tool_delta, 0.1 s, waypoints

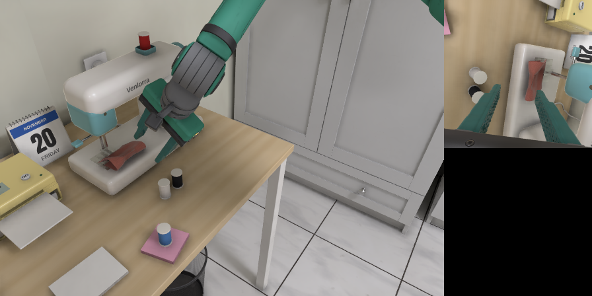R -159 496 634, -44 84 32, -67 -55 50, 60. Camera 634, 0 62 78, 100 -1 0

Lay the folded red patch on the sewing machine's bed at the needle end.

R501498497501499501500
